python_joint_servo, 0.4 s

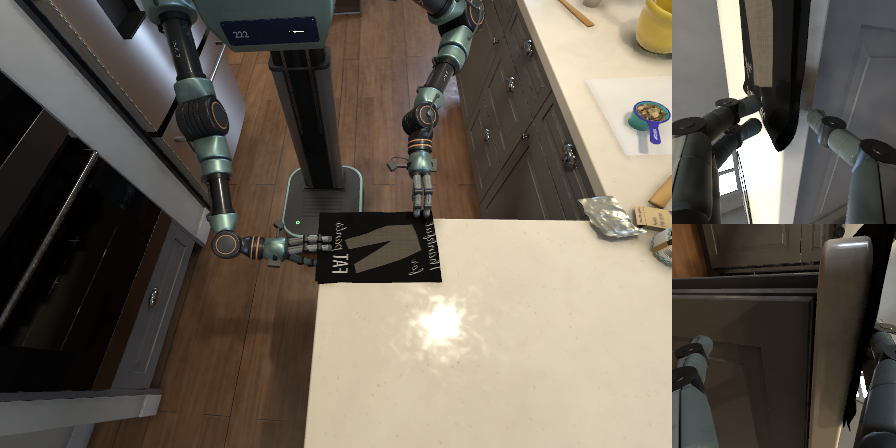R joints 42 -12 23 67 -75 -111, 562 117 854, -5 95 -31, -1 31 95, 126, tips 0 -75 145, 12 75 146, -12 75 146. L joints -36 49 124 -19 -27 66, 467 370 920, 91 0 -42, -42 0 -91, 40, tips 0 30 146, 12 -28 147, -12 -28 147. Torso joints 744. Camera 859 242 1586, -47 -11 -88, -6 99 -9
right.servo_j([0.741, -0.213, 0.395, 1.171, -1.301, -1.931])
right.gripper.move(0.126)
right.move_thumb(0.000, -0.075, 0.145)
right.move_index(0.012, 0.075, 0.146)
right.move_middle(-0.012, 0.075, 0.146)
left.servo_j([-0.636, 0.864, 2.156, -0.340, -0.480, 1.160])
left.gripper.move(0.040)
left.move_thumb(0.000, 0.030, 0.146)
left.move_index(0.012, -0.028, 0.147)
left.move_middle(-0.012, -0.028, 0.147)
torso.move(0.744)

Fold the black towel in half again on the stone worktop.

right.servo_j([0.727, -0.200, 0.422, 1.168, -1.317, -1.922])
right.gripper.move(0.117)
right.move_thumb(0.000, -0.075, 0.146)
right.move_index(0.012, 0.069, 0.149)
right.move_middle(-0.012, 0.070, 0.148)
left.servo_j([-0.619, 0.809, 2.166, -0.291, -0.487, 1.061])
